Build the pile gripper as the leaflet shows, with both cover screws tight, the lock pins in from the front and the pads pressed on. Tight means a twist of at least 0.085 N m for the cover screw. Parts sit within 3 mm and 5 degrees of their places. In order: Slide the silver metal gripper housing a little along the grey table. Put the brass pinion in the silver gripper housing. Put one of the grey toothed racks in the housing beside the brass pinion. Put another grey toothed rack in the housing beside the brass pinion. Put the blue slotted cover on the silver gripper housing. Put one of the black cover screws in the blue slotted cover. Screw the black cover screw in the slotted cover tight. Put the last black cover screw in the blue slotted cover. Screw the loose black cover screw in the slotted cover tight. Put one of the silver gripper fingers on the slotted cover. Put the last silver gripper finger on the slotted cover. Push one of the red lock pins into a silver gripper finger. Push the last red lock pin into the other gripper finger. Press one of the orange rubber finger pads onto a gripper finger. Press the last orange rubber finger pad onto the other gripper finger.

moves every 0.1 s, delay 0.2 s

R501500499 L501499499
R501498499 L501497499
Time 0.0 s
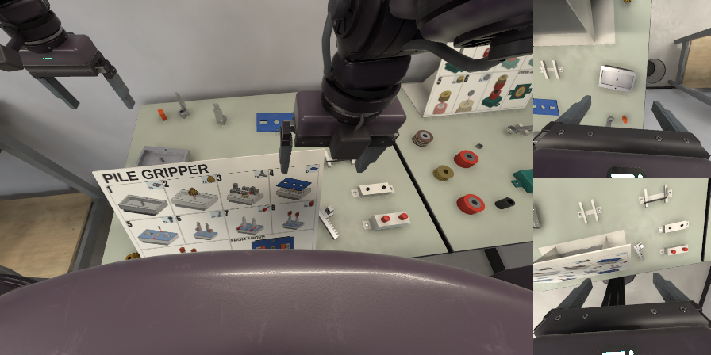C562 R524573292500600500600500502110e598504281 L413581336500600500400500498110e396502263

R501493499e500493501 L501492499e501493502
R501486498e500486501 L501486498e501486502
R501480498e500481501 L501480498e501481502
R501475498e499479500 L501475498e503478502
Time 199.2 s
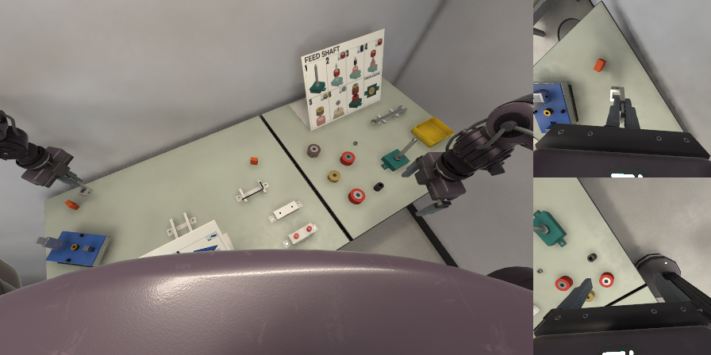C562 R606638310500600500501500400110e633550244 L342657326500600500513500599007e378563263

L514492458500462499500
L515492458500462499500
L515492458500462499500
L516493458500461499500
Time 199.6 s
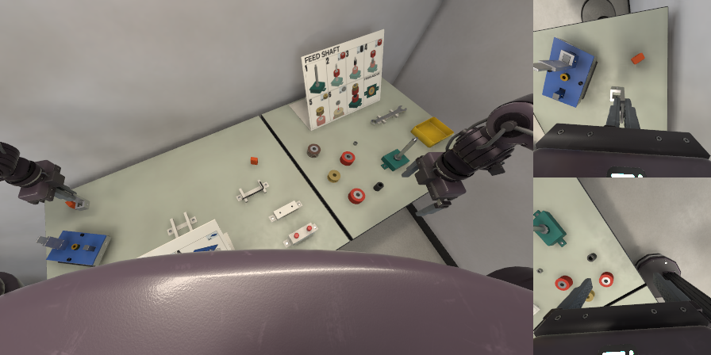C562 R606637311500600500501500400110e633550245 L347654310499600500460499592007e371555243

L517494459500461499500e500477466
L516494459500463499500e503481468
L514495461500465499500e505483469
L511499467500470500500
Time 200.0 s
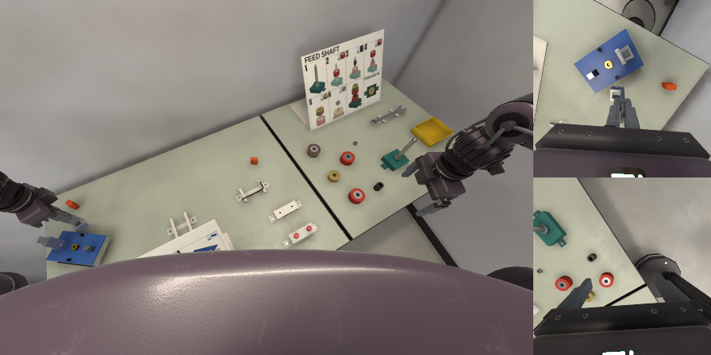C562 R606638311500600500501500400110e633550245 L354651292500600500416500555007e371544227

L509502474499476500500
L506503483500484499500
L503504491500490499500
L502502496
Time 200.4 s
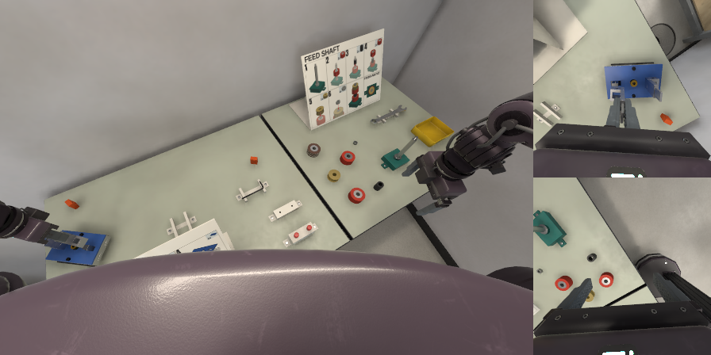C562 R606637311500600500501500400110e633550245 L359651278500600500401500514007e373539219

L501500498
L500499498
hold
hold
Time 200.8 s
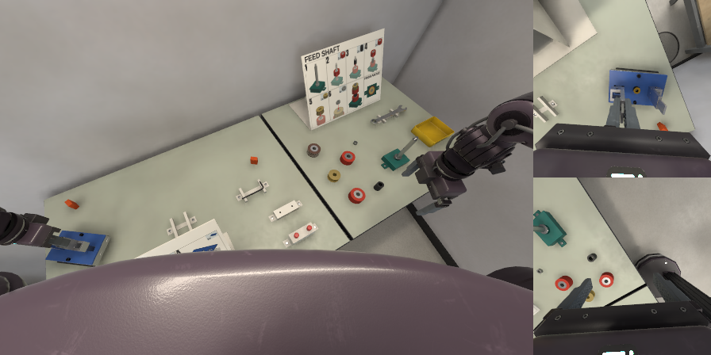C562 R606637311500600500501500400110e633550245 L359652277501600500401501510007e374539219

hold
L500499500
L499499500
hold
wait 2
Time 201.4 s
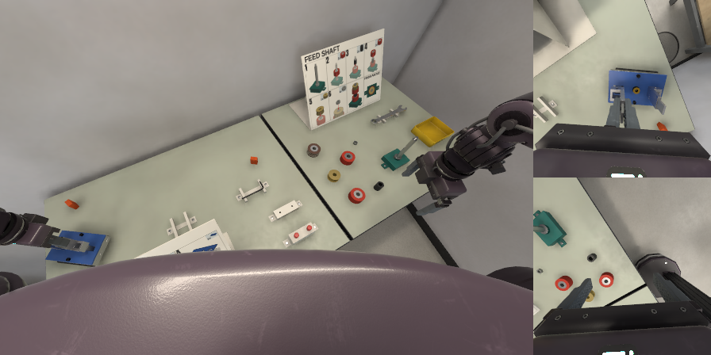C562 R606637311500600500501500400110e633550245 L359652278500600500401500510007e374539219

L500502500500499501500
L499505500499499501500
L500504500
L500502499
L500502499
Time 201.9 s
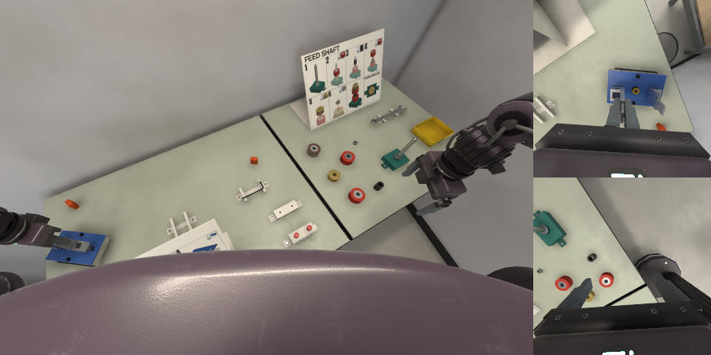C562 R606637311500600500501500400110e633550245 L359653278500600499400500509007e373540220

L500502499
L500502500
L500503500
hold
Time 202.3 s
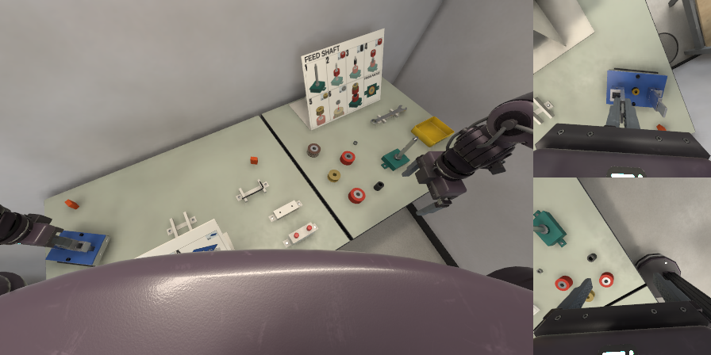C562 R606637311500600500501500400110e633550245 L358654278500600499400500510007e373540221

hold
hold
hold
L500503499
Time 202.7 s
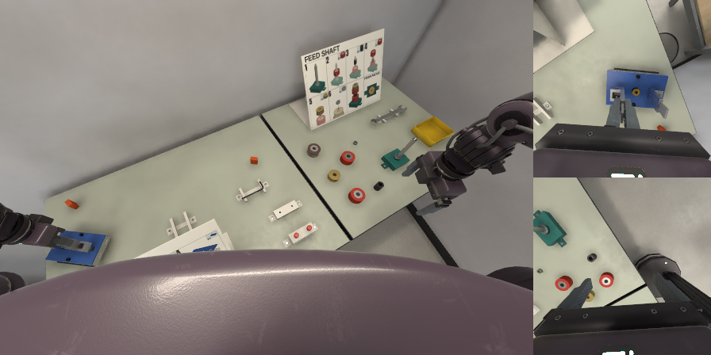C562 R606637311500600500501500400110e633550245 L358655278500600499400500510007e373540221

L500506499
L500507499
L500507499
L500506499
L501504499
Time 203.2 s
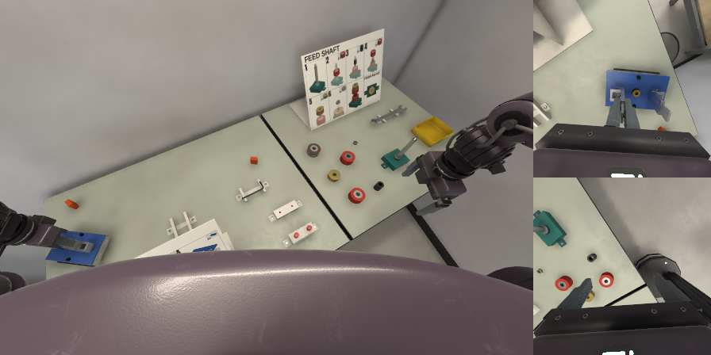C562 R606637311500600500501500400110e633550245 L358658278500600499400500510007e372541223

L501502499
hold
hold
L501501499500500500518
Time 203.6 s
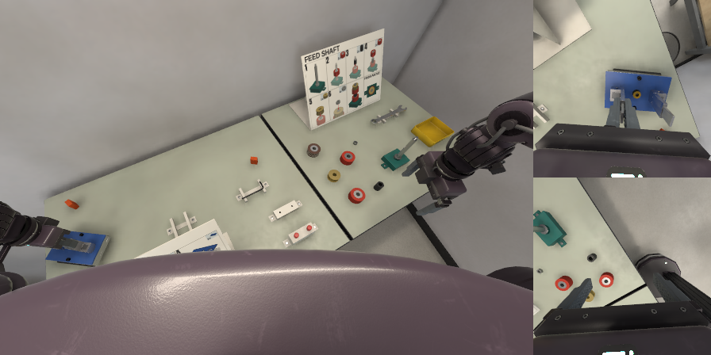C562 R606637311500600500501500400110e633550245 L358660278499600499400500509007e372542223

hold
hold
hold
hold
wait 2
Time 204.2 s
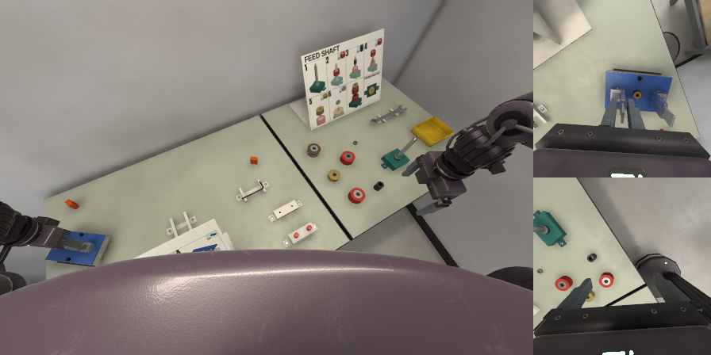C562 R606637311500600500501500400110e633550245 L359660278500600499400500509025e372542223

hold
L501494499
L501489499
L500485499
L499482500
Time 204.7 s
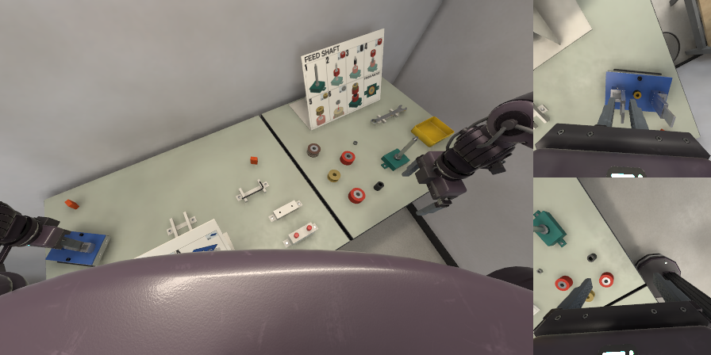C562 R606637311500600500501500400110e633550245 L359658278499600499400500509025e372541222

L499478501
L502476501500502499512
L515482507502510499500
L531490514505519500500
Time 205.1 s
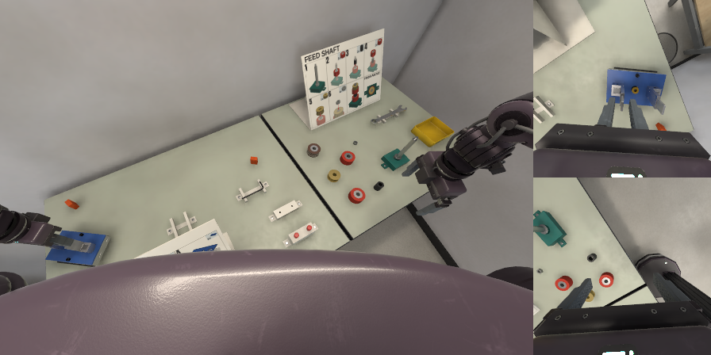C562 R606637311500600500501500400110e633550245 L358650278500600499400500510025e374538219

L546494523507528500500e499503499
L555495529508534501500e497507504
L557495532510537502500e497507509
L555496531510537503500
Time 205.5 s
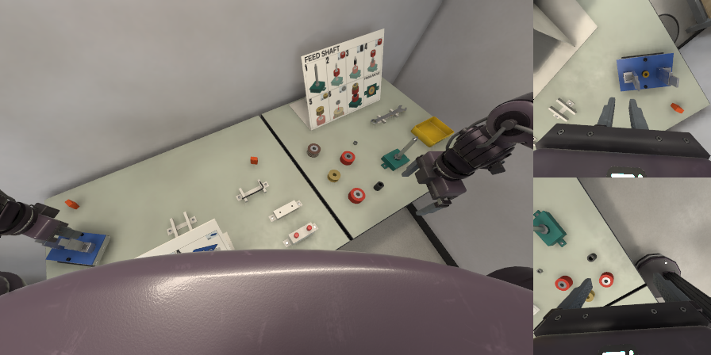C562 R606638311500600500501500400110e633550246 L374647287501600507409498542025e373540219

L555494532510536504500
L555491533510536505500
L555492532510536506500
L556495531511535508500
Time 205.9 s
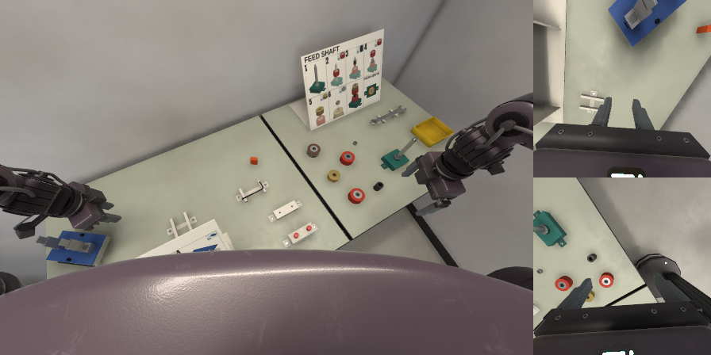C562 R606638311500600500501500400110e633550245 L398644301503598521446484583037e371544226

L558496529511535509500
L559496527511535510500
L560496526512534511500
L561496525512533512500
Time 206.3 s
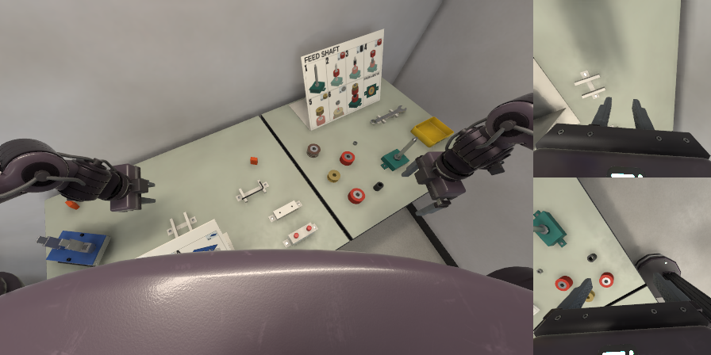C562 R606638311500600500501500400110e633550245 L423642315506594534499466594037e371554242

L562498525512533514500e519529556
L563501525513533515500
L562503520513532516500
L561505515512531517500
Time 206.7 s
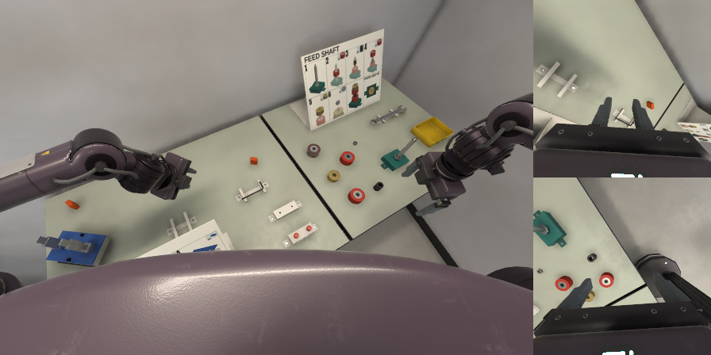C562 R606638311500600500501500400110e633550245 L450641327508588547552456573037e379567265

L560505514513531518500e541519546
L558504514513530519500e543511544
L557501513513528520500
L556499510513526520500
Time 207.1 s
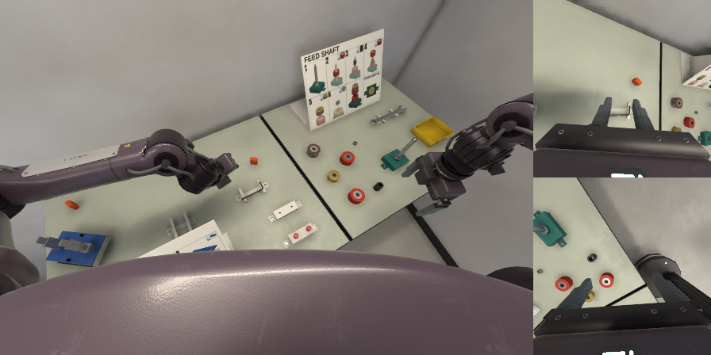C562 R606637310500600500501500400110e633550244 L477643335510581558589466531037e396576286

L549500507511522517500
L540501505508518514500
L526501504506512510500
L515500503504507506500
